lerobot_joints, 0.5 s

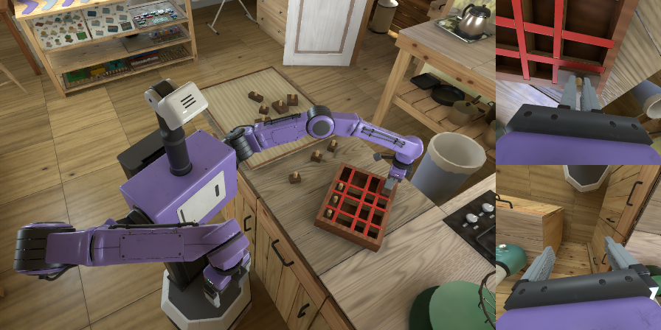R joints 170 31 41 106 4 -107 77, 392 -160 336, 0 0 -100, 0 100 0, 94. L joints 124 37 -8 47 10 -84 4, 549 600 92, 0 0 -100, -20 98 0, 14. Torso joints 760. Base. Camera 600 -337 1067, -42 50 -75, 77 64 0
{"right_j1.pos": 170.0, "right_j2.pos": 31.0, "right_j3.pos": 41.1, "right_j4.pos": 105.7, "right_j5.pos": 4.1, "right_j6.pos": -106.7, "right_j7.pos": 76.9, "right_grip.pos": 100, "left_j1.pos": 123.9, "left_j2.pos": 37.3, "left_j3.pos": -7.5, "left_j4.pos": 46.7, "left_j5.pos": 10.4, "left_j6.pos": -84.4, "left_j7.pos": 4.5, "left_grip.pos": 15, "t1.pos": 759.8, "forward.pos": 0.0, "left.pos": 0.0, "turn_left.pos": 0.0}

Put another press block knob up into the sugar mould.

{"right_j1.pos": 169.9, "right_j2.pos": 31.0, "right_j3.pos": 41.1, "right_j4.pos": 105.7, "right_j5.pos": 4.1, "right_j6.pos": -106.7, "right_j7.pos": 76.9, "right_grip.pos": 100, "left_j1.pos": 121.3, "left_j2.pos": 37.6, "left_j3.pos": -6.8, "left_j4.pos": 46.1, "left_j5.pos": 10.3, "left_j6.pos": -82.3, "left_j7.pos": 3.4, "left_grip.pos": 9, "t1.pos": 759.8, "forward.pos": 0.0, "left.pos": 0.0, "turn_left.pos": 0.0}
